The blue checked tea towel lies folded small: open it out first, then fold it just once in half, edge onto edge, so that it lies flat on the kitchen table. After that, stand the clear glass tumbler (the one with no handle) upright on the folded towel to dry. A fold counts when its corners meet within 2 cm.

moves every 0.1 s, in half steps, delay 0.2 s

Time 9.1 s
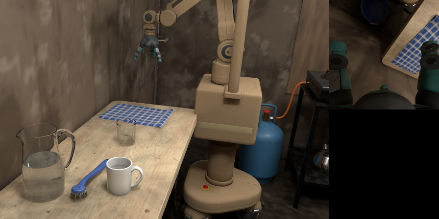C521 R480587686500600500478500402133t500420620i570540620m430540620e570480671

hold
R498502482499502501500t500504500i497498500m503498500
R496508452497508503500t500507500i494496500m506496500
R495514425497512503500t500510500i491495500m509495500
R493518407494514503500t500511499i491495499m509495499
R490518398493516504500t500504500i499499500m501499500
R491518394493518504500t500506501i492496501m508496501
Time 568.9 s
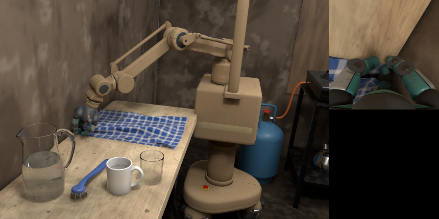C521 R414641553459591492411462526021t500476620i517510621m484509621e515549615

R518486501t500501500
R516492501
hold
hold
hold
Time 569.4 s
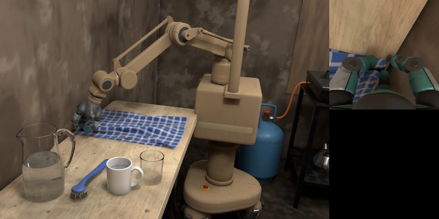C521 R417638552458591492411462527030t500474620i522513619m478513620e517544615

R504488504t500502500i499500500m502499500
R507478513t500505500i496498500m505497501
R510482524504500499500t500505500
R512492531506502497500t500505500i496498500m506497503
R512498534507502496500t500504500i495497503
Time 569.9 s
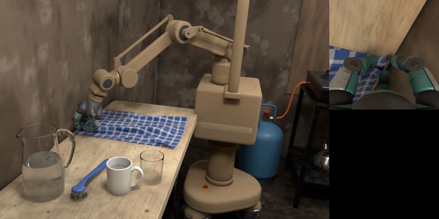C521 R418636553459591492411462526028t500476620i522513619m479512620e517542616

R510498535507502496500t500502498i495497501m506497498
R509500534510502496500t500507496i492495494m513493493
R509502531507502496500t500501500i497499501m502499499
R506500520t500499501i498499501
R503498508501500499500
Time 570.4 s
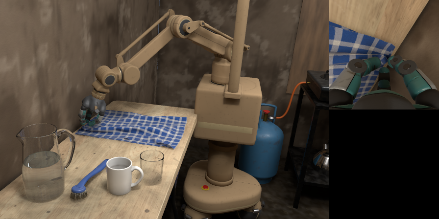C521 R421635562461592498411463525012t500482618i515509621m487507622e518537618

Ri500500501
hold
R500500500t500501500i499500500m498501501
R496510501500500503500t500501499i497498498m502499499
R493520502500500506500t500504498i493496496m506497497
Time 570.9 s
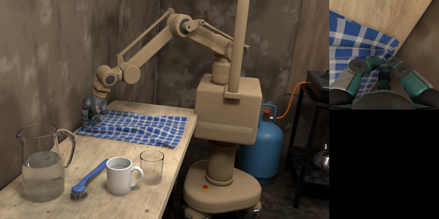C521 R422635564463593500410464525013t500482619i515509623m488507621e518536619

R490524502500500508500t500499500i501500500m498501501
R490522502502500507500t500504499i496497498m503498498
R486516500t500499502i503502502m496502502
R483508500t500500501i502501501
R482504499499500501500
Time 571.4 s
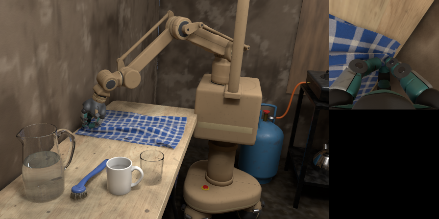C521 R419640565458591501412459525006t500484618i511507621m490506620e516540618

R482502499t500501499i499500499m499500500
R483502500t500499500i501501500m499501500
R486500500i501501501m499501501
R492500500t500499501
hold
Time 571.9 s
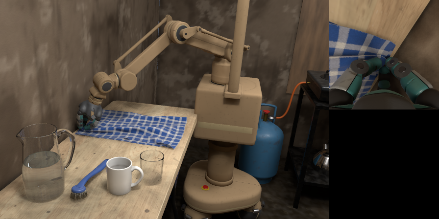C521 R415641564458591500412459525009t500484619i512507621m488507621e515544618

hold
R500498500
hold
R500502500
R500504500
R500504500
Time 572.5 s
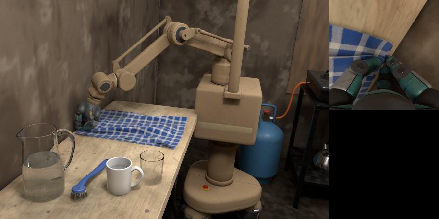C521 R414642564458591500412459525013t500483620i514508622m486508622e514545618

R500504500
R501504501
R501506501
R500506500
R500506500
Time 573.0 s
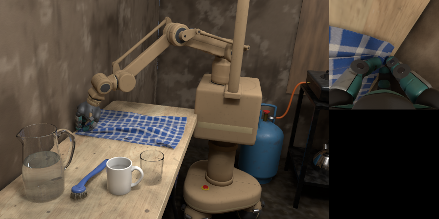C521 R414643564458591500412459525012t500483620i514508622m486508622e514546618

R499506501
R499506501t500498501
R499506501
Rt500496502
hold
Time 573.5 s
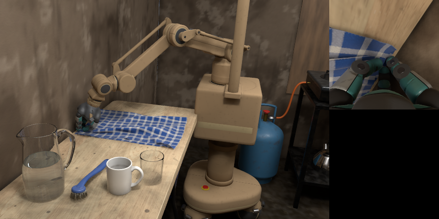C521 R414644564458591500412459525010t500486618i514508622m486508622e514547618

Rt500494503
R499502501
R500492500t500493504
R500484500
R503476500t500494503
R506474500
R517476500t500502499
R527480501t500504498
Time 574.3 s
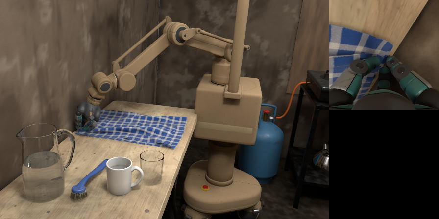C521 R414641564458591500412459525015t500480621i514508622m486508622e514544618

R537484499
R544488498
R545490499
R540490499
R523494500
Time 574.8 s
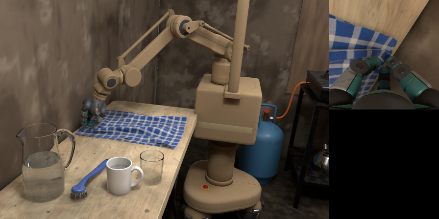C521 R421636564457590500412459525013t500482620i514508622m486508622e518536618

R508498500
hold
hold
R488502483497500500500t500499500i501500500m499500500
R475504468496500499500
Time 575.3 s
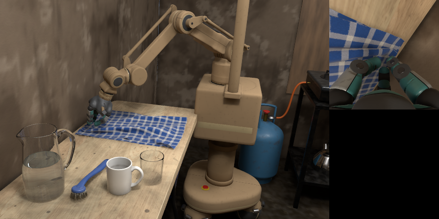C521 R427635564458591500412459525013t500483620i514508622m486508622e520532618

R467506459493498499500
R467504459493498499500
R468504461492498500500
R470506462493498502500
R473510468494498500500
